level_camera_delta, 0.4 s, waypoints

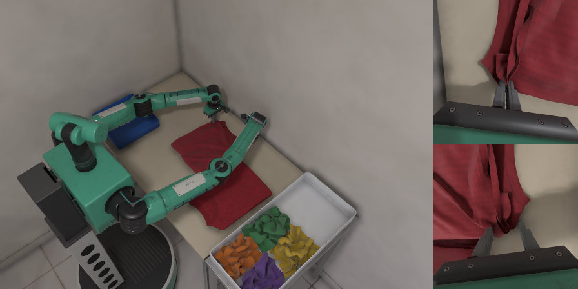R 142 1508 1166, -27 96 0, 73 21 65, 50. L -17 1503 1345, 0 100 0, -77 0 -64, 4. Base. Camera 1543, 0 79 61, 100 0 0

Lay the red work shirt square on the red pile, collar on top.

R496514501 L500500500500500500498 B500500500
